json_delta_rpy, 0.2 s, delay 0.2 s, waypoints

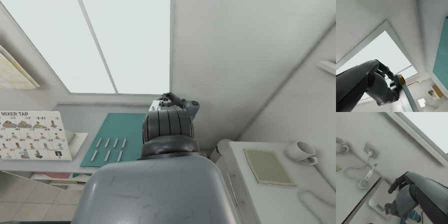R 559 -137 291, 0 0 -100, 100 -9 0, 15, tips 17 25 123, 25 68 125, 6 44 75, -13 40 66. L 58 658 188, -98 -17 1, 17 -97 -18, 14, tips 16 -25 124, 25 -67 125, 6 -44 74, -13 -41 66. Base. Head 85 46. Camera 57 80 682, 6 69 -72, 100 -9 0

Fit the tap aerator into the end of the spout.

{"right": {"position": {"x": 0.1, "y": -0.1, "z": -0.1}, "thumb": {"thumb_x": 0.3, "thumb_y": -0.1, "thumb_z": 0.0}, "index": {"index_x": 0.3, "index_y": 0.0, "index_z": 0.0}, "middle": {"middle_x": 0.0, "middle_y": 0.0, "middle_z": 0.1}, "ring": {"ring_x": -0.3, "ring_y": 0.8, "ring_z": -0.8}}, "left": {"position": {"x": 1.1, "y": 0.0, "z": 1.9}, "rotation": {"roll": 0.0, "pitch": -0.5, "yaw": 0.0}, "grip": 0.00, "thumb": {"thumb_x": 1.1, "thumb_y": -12.6, "thumb_z": -3.5}, "index": {"index_x": -1.0, "index_y": 12.7, "index_z": -4.5}, "middle": {"middle_x": 0.0, "middle_y": 0.0, "middle_z": -4.7}, "ring": {"ring_x": 0.0, "ring_y": 0.0, "ring_z": -4.7}}, "base": {"forward": 0.1, "left": 0.0, "turn_left": 0.0}}
